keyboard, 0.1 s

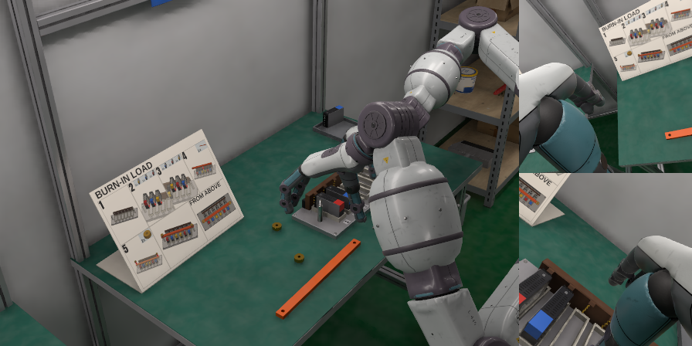R 251 1036 1650, -15 98 10, -85 -18 50, 76, tips 21 -8 153, 22 122 155, 9 54 92. L 107 758 1047, 0 100 0, 93 0 -36, 119, tips 21 14 152, 30 -130 154, 6 -130 154. Base. Camera 1176, -2 54 84, 100 3 0

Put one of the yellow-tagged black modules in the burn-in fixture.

R> d12 r9 w16 k1 q5 l1
